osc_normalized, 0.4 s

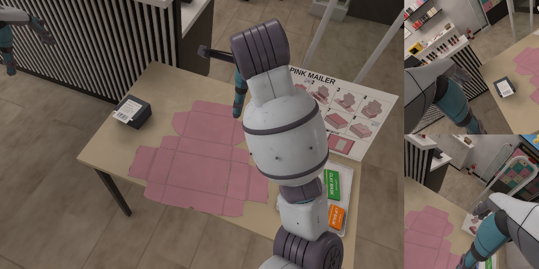R 783 -147 482, 0 0 -100, 100 0 0, 119, tips 21 -13 152, 30 130 154, 6 130 155. L 665 454 483, 0 0 -100, -100 0 0, 119, tips 21 14 152, 30 -130 154, 6 -130 154. Base. Camera 290 -219 993, 52 20 -83, 40 -92 3

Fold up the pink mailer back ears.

[-0.009, -0.022, -0.196, 0.005, -0.004, 0.132, -0.98, 0.000, 0.022, 0.006, 0.000, -0.022, 0.006, 0.000, -0.025, 0.000, 0.020, -0.195, -0.197, -0.004, -0.006, -0.069, -0.98, 0.000, -0.022, 0.006, 0.000, 0.022, 0.006, 0.000, 0.025, 0.000, 0.000, 0.000, 0.000]
